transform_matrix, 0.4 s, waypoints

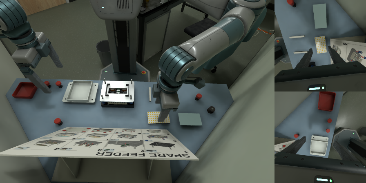R 554 -224 128, 0 1 -100, -100 1 0, 128. L 668 221 73, 0 0 -100, 100 6 0, 70. Base. Camera 921 121 578, -56 1 -83, -1 100 2
right matrix: -0.007 -1.000 0.003 0.554 -1.000 0.007 0.006 -0.224 -0.006 -0.003 -1.000 0.128; gripper: 0.128
left matrix: -0.058 0.998 -0.002 0.668 0.998 0.058 -0.004 0.221 -0.004 -0.002 -1.000 0.073; gripper: 0.070
base: 0.000 0.000 0.000

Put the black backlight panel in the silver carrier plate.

right matrix: -0.008 -1.000 0.001 0.554 -1.000 0.008 0.006 -0.224 -0.006 -0.001 -1.000 0.128
left matrix: -0.056 0.998 0.003 0.670 0.998 0.056 -0.001 0.225 -0.001 0.003 -1.000 0.060
